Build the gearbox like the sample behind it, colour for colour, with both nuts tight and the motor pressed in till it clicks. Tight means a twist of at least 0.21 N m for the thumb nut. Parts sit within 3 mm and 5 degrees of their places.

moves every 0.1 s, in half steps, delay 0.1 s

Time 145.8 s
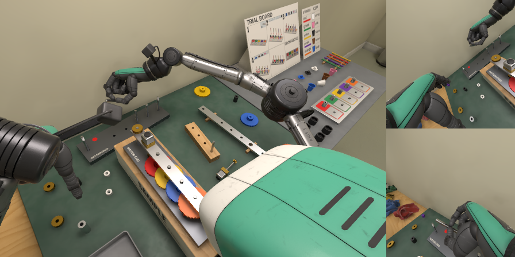C549 R450613369461569439413494549000t518537606i519555608m506544564r490542557l479541552e570595362 L447594302500600500562500422096t515512623i521394624m504394625r487393622l472396602e435605228

R501498498489502507500
R503496500485502508500e508530512
R503500500482502509500
R503502500481502510500
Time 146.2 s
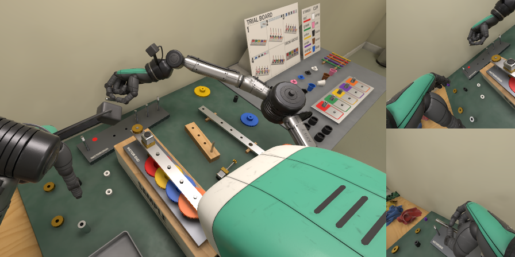C549 R450612369457561434414494551000t518537606i519555608m506544564r490542557l479541552e571600364 L447594302500600500562500422096t515512623i521394624m504394625r487393622l472396602e435605229

R503498500480502512500
R503500500481504510500e512536510
R503500497481504510500
R501500498484502510500
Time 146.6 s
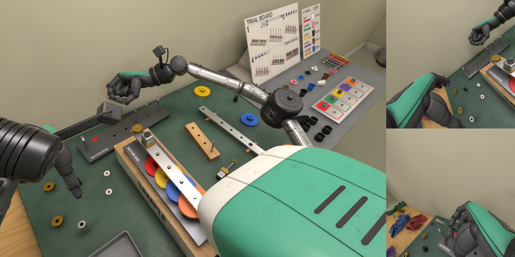C549 R450612369451548427416495554000t518537606i519555608m506544564r490542557l479541552e574607366 L447594302500600500562500422096t515512623i521394624m504394625r487393622l472396602e435605229

R503498500488502508500
R503500500489502507500e505524504
R501500498491500505500
R501500498495500503500
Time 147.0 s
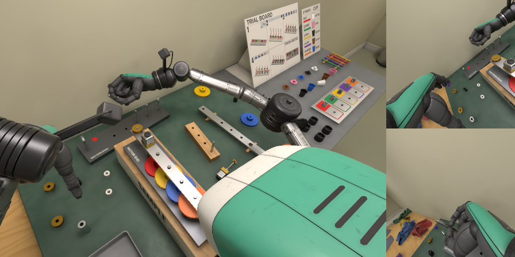C549 R450612369447537424417495556000t518537606i519555608m506544564r490542557l479541552e575612367 L447594302500600500562500422096t515512623i521394624m504394625r487393622l472396602e435605229

R501498498496500502500
R501498498
R501500498500500500500
hold
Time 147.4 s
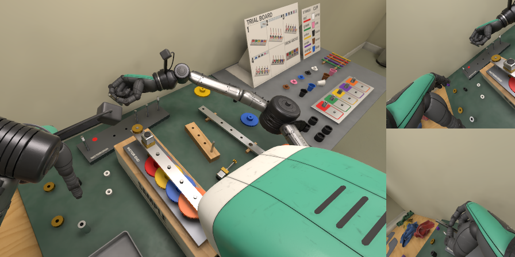C549 R450612368446533423417496556000t518537606i519555608m506544564r490542557l479541552e576614367 L447594302500600500562500422096t515512623i521394624m504394625r487393622l472396602e435605229

R500498500
Lt500494501m500508500r500505500l500505503
Lt499486502i501504501m500516501r500513502l499512506
Lt498474503i501515504m499516501r498516503l496513506
Lt499473501i503516504m498509503r496516502l497514505
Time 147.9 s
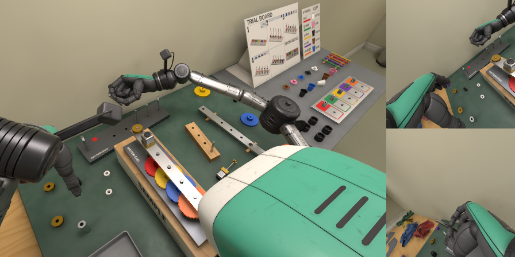C549 R450612368446534423417496556000t518537606i519555608m506544564r490542557l479541552e576614367 L447594302500600500562500422080t514499625i522399626m504407626r487404623l470406607e435605229

Lt501476499i502516503m499508502r497516501l498514504
Li500516501m500509502r499516500l498514503
Li499516501m500511501r501515499l499514502
Li499516499m500511500r502515498l501514501
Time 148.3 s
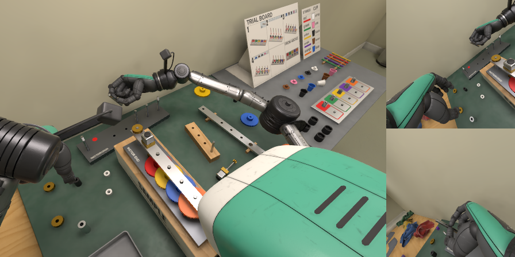C549 R450612368446534423417496556000t518537606i519555608m506544564r490542557l479541552e576614367 L447594302500600500562500422044t515476625i523418629m503416628r484422624l467421612e435605229

Li499516499m500511500r502515497l503513500
Li499516498m501512499r502514496l505512499
Li499514497m501511499r502514495l505512498
Li499509498m501512498r502513494l505512497
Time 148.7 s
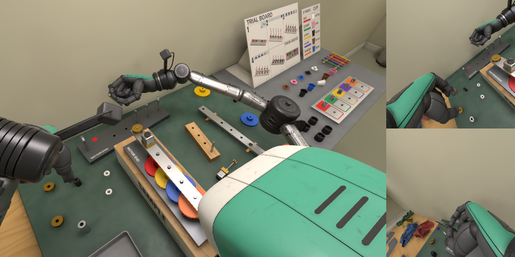C549 R450612368446534423417496556000t518537606i519555608m506544564r490542557l479541552e576614367 L447594302500600500562500422023t515475624i522440627m503432628r487442620l472439611e435605229

Li499504498m500511497r502513493l505512497
Lm500509498r502512493l505511496
L500498503r502512492l505511495
R501500498499500502500 L502498507500502500500r501511491l504511494e501492498
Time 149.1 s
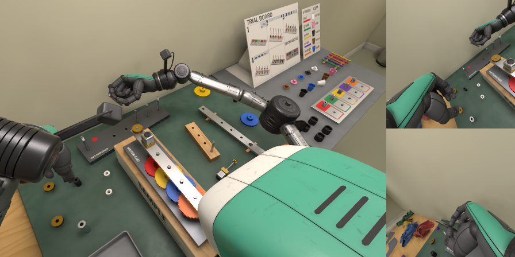C549 R450612368446534423417496556000t518537606i519555608m506544564r490542557l479541552e576614367 L447594302500600500562500422016t515475624i521445625m504444626r489458611l478454606e435605229

R501500498495502503500 L503494515500504500500r501510491l504510494
R500500500492502504500 L502492523500504500500r501510490l504507494e504484511
R500498500491502505500e502520501 L504490532500506500500r501509490l503505495e505478512
R503498497489502507500 L506490539500508500500r501507490l503503496e507474514
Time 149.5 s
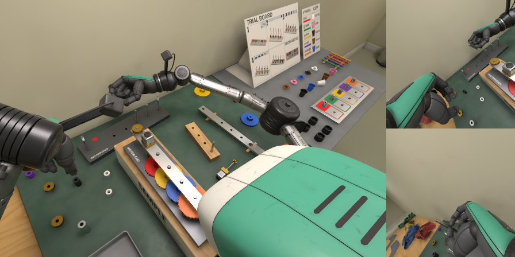C549 R450612368445529422418496557000t518537606i519555608m506544564r490542557l479541552e576615368 L447593306500600500560500420015t515475624i521445625m504444626r491469601l480464600e435603230

R504504498485502508500e506536502 L506490549500508500500r501505492l503503496e509472518
R504496498484502510500 L508486556502510501500r501502493l503502496
R503508500482502509500 L508488559502512501500r500501494
R501496498481502510500 L509484565503512500500r500501495l502501497
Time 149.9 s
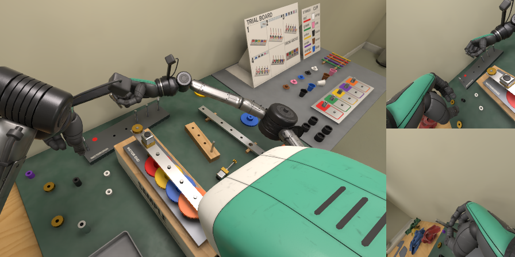C549 R451612368442517420419498559000t518537606i519555608m506544564r490542557l479541552e577622368 L449591317500600499554499416015t515475624i521445625m504444626r492474591l481468595e437597235

R503502497484502507500e501536496 L509488565501512498500r500500495l502501497e514482546
R503500500486502507500 L507492563500512500500r500500495l502501496
R501500498489502507500 L507496563502510501500r500500496l503501496
R501502498492502506500 L506500565502510501500r500499496l503500496
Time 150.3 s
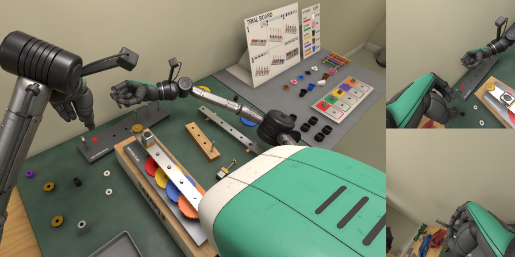C549 R451611368440504420420500560000t518537606i519555608m506544564r490542557l479541552e578629367 L450588331500600499546499411016t515475624i521445625m504444626r492474585l481470591e440593246

R501502498495500503500 L506502565502512501500r500499496l503500496
R501498498496500502500 L504504564502510501500r500499496l502500496
L506506562503510500500r499499496l502501496
L504508561503510500500r499499496l502501495
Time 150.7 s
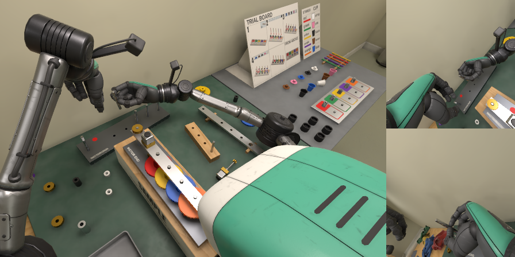C549 R451611367440500420420500560000t518537606i519555608m506544564r490542557l479541552e578631367 L451589346500600499539499408016t515475624i521445625m504444626r492473579l482470586e445592257

L501512561502510501500r499498496l503501495
L503514559502510501500r500498496l503500496
L505512551502508501500r500498496l502500496
L504508542502506501500r500498496l502500496
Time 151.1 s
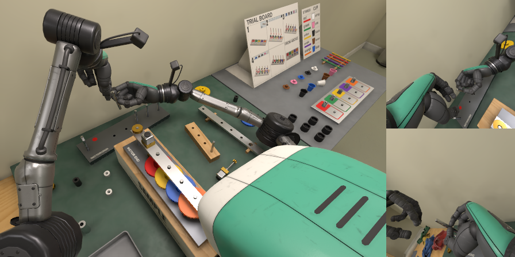C549 R451611367440500420420500560000t518537606i519555608m506544564r490542557l479541552e578631367 L452592359500600500531500405016t515475624i521445625m504444626r492471574l482471581e451592266

L503504534500506500500r499498496l502500496
L501502527r499498497l502500496
L500502518503502500500r499498497l502499496
L501500511502502501500l501499496
